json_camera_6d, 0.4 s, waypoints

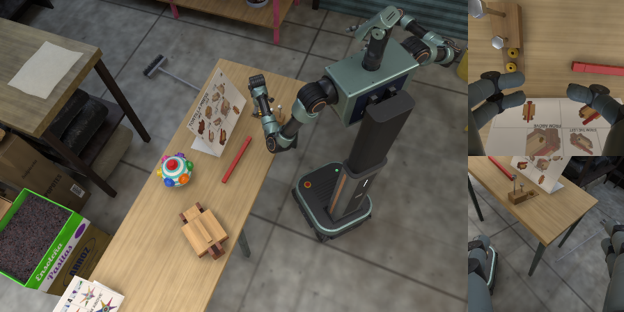R 644 -612 1926, -81 41 42, -36 -91 21, 126, tips 0 -75 146, 12 74 147, -12 74 147. L 144 -252 1962, 13 46 88, -43 82 -37, 42, tips 0 30 130, 12 -29 131, -12 -29 131. Base. Camera 1845, -11 -45 -88
{"right": {"position": [0.644, -0.612, 1.926], "rotation": [-0.464, -0.019, -0.886, -0.355, -0.912, 0.205], "gripper": 0.126, "thumb": [0.000, -0.075, 0.146], "index": [0.012, 0.074, 0.147], "middle": [-0.012, 0.074, 0.147]}, "left": {"position": [0.144, -0.252, 1.962], "rotation": [0.893, 0.331, -0.306, -0.431, 0.823, -0.369], "gripper": 0.042, "thumb": [0.000, 0.030, 0.130], "index": [0.012, -0.029, 0.131], "middle": [-0.012, -0.029, 0.131]}, "base": [0.000, 0.000, 0.000]}

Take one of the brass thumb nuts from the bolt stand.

{"right": {"position": [0.644, -0.612, 1.926], "rotation": [-0.465, -0.018, -0.885, -0.355, -0.912, 0.205], "gripper": 0.126, "thumb": [0.000, -0.075, 0.146], "index": [0.012, 0.074, 0.147], "middle": [-0.012, 0.074, 0.147]}, "left": {"position": [0.143, -0.251, 1.962], "rotation": [0.893, 0.330, -0.306, -0.431, 0.824, -0.368], "gripper": 0.042, "thumb": [0.000, 0.030, 0.129], "index": [0.012, -0.029, 0.131], "middle": [-0.012, -0.029, 0.131]}, "base": [0.052, -0.069, -0.001]}
